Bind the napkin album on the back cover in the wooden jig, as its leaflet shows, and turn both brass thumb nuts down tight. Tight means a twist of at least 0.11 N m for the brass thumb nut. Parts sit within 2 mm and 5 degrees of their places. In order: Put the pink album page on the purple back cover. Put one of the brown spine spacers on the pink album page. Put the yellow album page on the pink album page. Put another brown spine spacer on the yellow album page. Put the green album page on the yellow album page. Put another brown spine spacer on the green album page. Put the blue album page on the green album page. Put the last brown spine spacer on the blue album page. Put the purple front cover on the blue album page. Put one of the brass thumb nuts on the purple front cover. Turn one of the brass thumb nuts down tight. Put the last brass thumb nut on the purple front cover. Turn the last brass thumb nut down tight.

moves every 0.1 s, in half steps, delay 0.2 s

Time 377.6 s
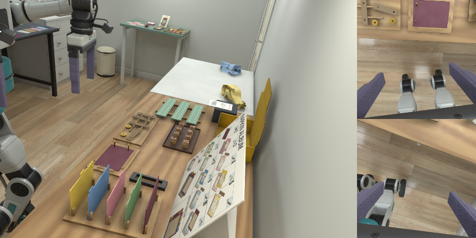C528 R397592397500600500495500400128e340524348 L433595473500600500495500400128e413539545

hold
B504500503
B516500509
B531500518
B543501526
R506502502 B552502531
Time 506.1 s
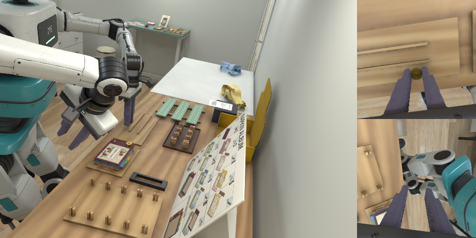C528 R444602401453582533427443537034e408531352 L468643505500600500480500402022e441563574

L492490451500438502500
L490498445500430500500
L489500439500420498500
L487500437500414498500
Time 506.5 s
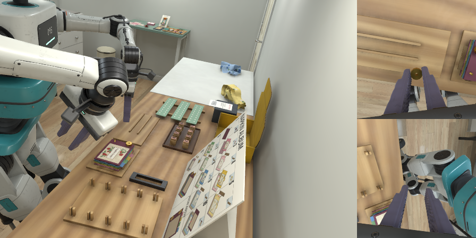C528 R444602401453582533427443537034e407532352 L467637495499600500521500402022e444561565

L489500439498418500500e512500450
L494502442498424500500
L496502450500434500500
L494502458500446498500
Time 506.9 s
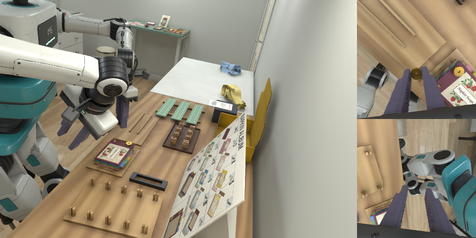C528 R444602401454582533426444537034e408531352 L464637482500600500574500433022e447562553

L496502466498456499500
L498506474498466500500
L498512484500478500500
L500516492500488500500
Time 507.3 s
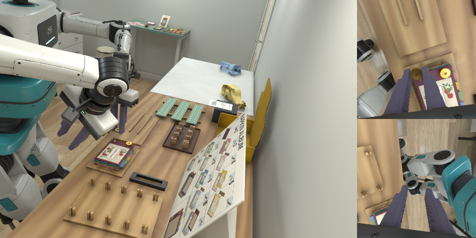C528 R444602401453582533426444537034e408531352 L463638473500600500594500467022e448564546

L500514498
L500508500500498498500
hold
L500500502500500500500
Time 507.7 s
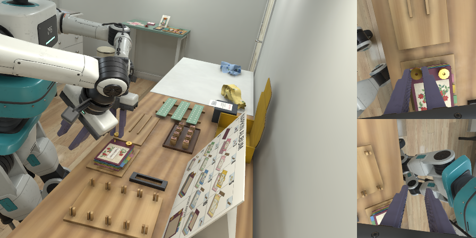C528 R444602401453582533426444537034e407531352 L463641471500600500597500475022e448565545

hold
hold
L498500490
L494500483
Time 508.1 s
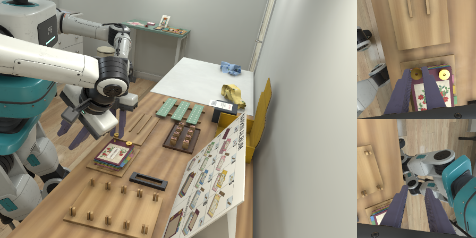C528 R444602401454582533426444537034e407531352 L463641472500600500597500475022e448565545

L494502483
L497504488
L499504496
L500504500
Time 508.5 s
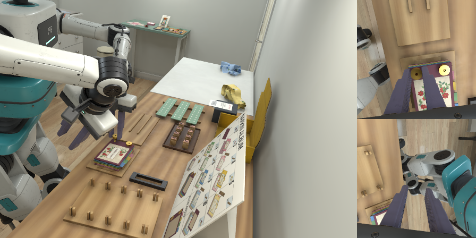C528 R444602401454582533426444537034e407531352 L462641468500600500597500475022e448566542

L500504500
L500506500
L498508499
L498510500
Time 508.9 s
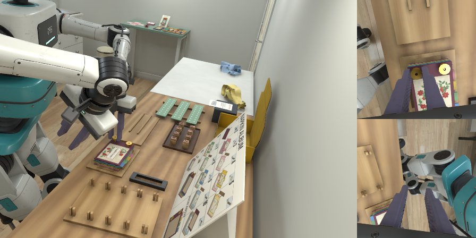C528 R444602401454582533426444537034e407531352 L462642468500600500597500475022e448567542

L498506500
hold
hold
L500502502500536502500e501494496
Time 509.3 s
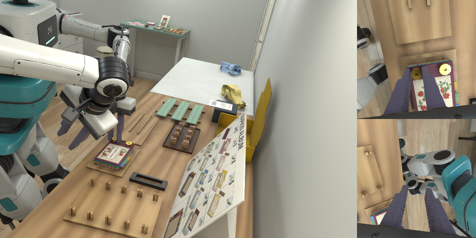C528 R444602401454582533426444537034e407531352 L462643468501600499597499475022e448567542

L500502502500574502500
L500502500500596500500
L500502500502608500500e500494500
L500502500502614500500
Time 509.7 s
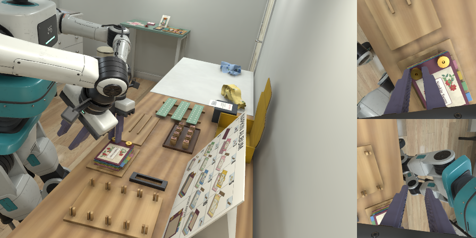C528 R444602401454582533426444537034e408531352 L462643468500600499575500434022e448566542

L502502500500616500500
L502502500500616500500e500494500
L500502500500616500500
L502502500500616500500
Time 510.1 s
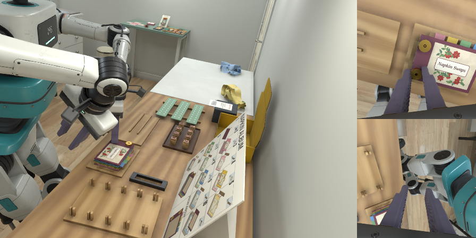C528 R444602401454582533426444538034e408531352 L462644468500600500496500400022e448565541

L502500500500614500500e500496500
L502500500500614498500
L500500500500616498500e500494502
L500500500500616500500
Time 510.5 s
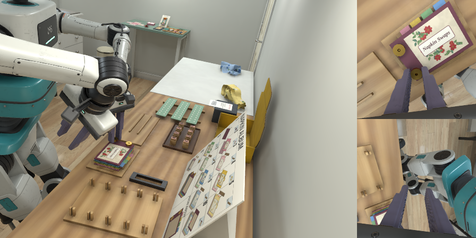C528 R444602401454582533426444537034e408531352 L462644468500600500420500440022e448564541

L500502500500616500500
L500500500500616500500e500496500
L500500500500616500500
L500502500500616500500
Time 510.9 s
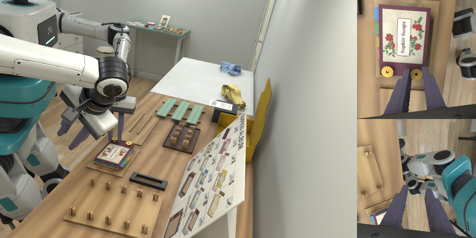C528 R444602401454582533426444538034e408531352 L462644468500600500403500525022e448564541

L500502500500614500500e501494496
L500500500500614500500
L500500500500616500500
L500500500500616500500
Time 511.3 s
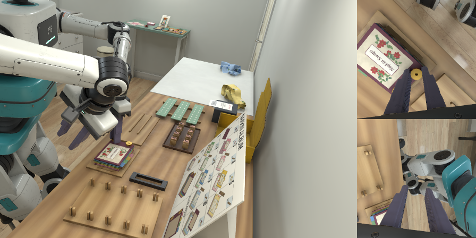C528 R444602401453582533426443537034e408531352 L462644468500600500458500591022e448563541

L500500500500616500500e500494500
L500500500500616500500
L500500500500614500500
L500500500500602500500
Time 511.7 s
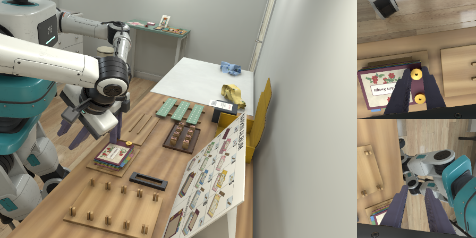C528 R444602401454582533426444537034e408531352 L462644468500600500544500590022e448563541

L500500502500582500500e500498502
L500500502500548500500
L500500502500516500500
hold
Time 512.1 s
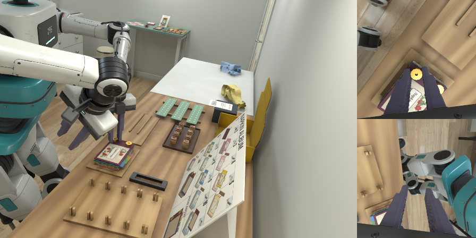C528 R444602401453582533427443537034e407532352 L462644468500600500587500549022e448563541

hold
L500500502500500500515
L500500502500500500508
hold
hold
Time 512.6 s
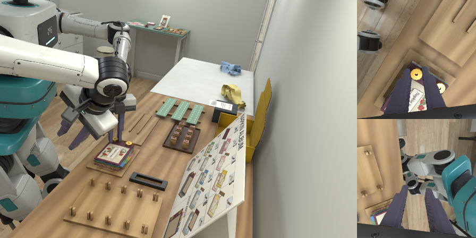C528 R444602401454582533426444537034e407532352 L462644468500600500588500547027e448563541

hold
hold
L500500498500494500500
L498500499500464500500
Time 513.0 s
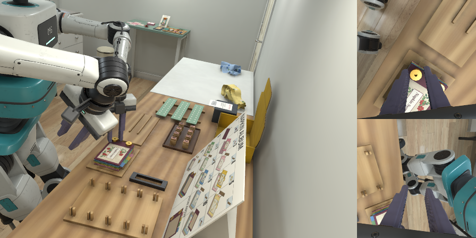C528 R444602401454582533426444537034e407532352 L462644468500600500588500547030e448563541

L498500500500430500500e500496500
L500500500500406500500
L500500500500392500500
L500500500500386500500e500500500
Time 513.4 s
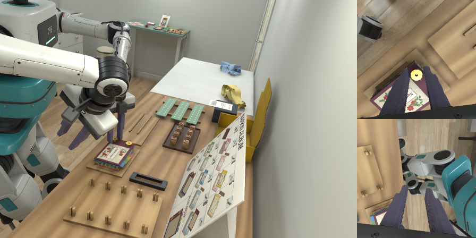C528 R444602401454582533426444537034e408531352 L462644468500600500557500582030e448562541

L500498500500384500500
L500500498500384500500
L500502500500384500500e500500500
L500500500500384500500
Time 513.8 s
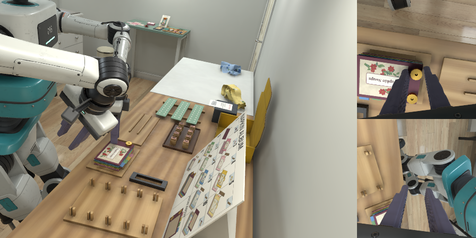C528 R444602401453582533426443537034e408531352 L462644468500600500472500596030e448563541

L500500500500384500500
L500500500500386500500e500504500
L500500500500386500500
L500500500500384500500e500496500
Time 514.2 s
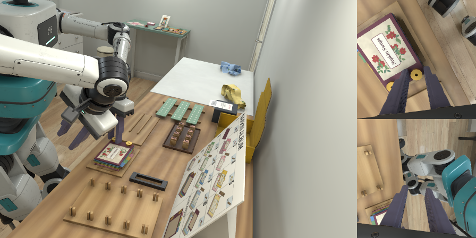C528 R444602401454582533426444537034e407531352 L462644468500600500408500539030e448564541

L500500500500384500500
L500500500500384500500
L500500500500384500500
L500500500500384500500e500498500
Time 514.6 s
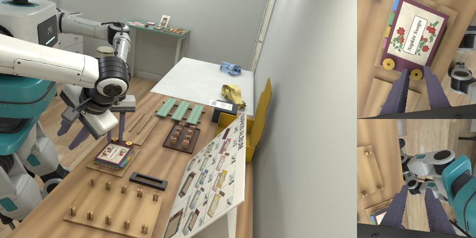C528 R444602401454582533426444537034e408531352 L462644468500600500412500452030e448564541

L500500500498384500500
L500500500498386500500
L500500500500386502500
L500500498500384502500e500500498
